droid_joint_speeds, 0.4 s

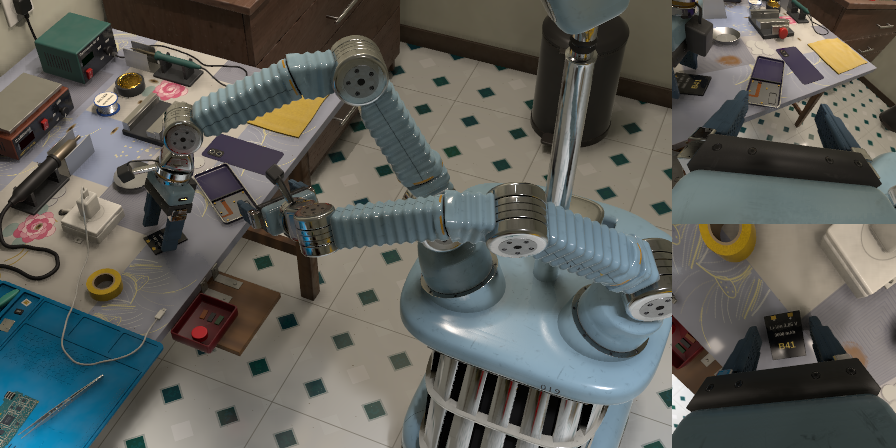R joints 43 1 -11 92 -2 51 153, 344 -644 725, 32 -19 -93, -50 -87 0, 68. L joints -57 62 10 61 50 52 93, 227 -472 776, -52 -74 -42, -82 57 0, 94. Torso joints 254. Camera 1291 253 1998, -61 -34 -71, -45 89 -4

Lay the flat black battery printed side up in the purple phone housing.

[0.00, 0.01, 0.00, 0.02, 0.01, -0.03, -0.01, 0.27, 0.00, 0.00, 0.00, 0.00, 0.00, 0.00, 0.00, 0.00, 0.000]
